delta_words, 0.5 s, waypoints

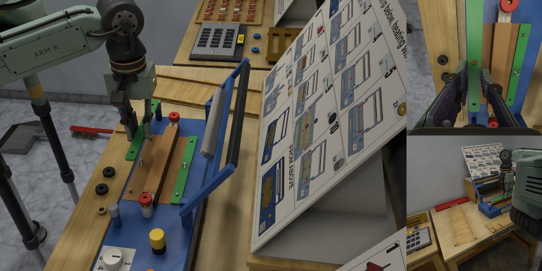R -149 522 649, 0 100 1, 99 0 -15, 19. Base. Camera 660, -2 64 77, 100 4 0

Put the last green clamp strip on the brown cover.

R left 7 down 8 near 39 tipaway 0 close 7 B500500500
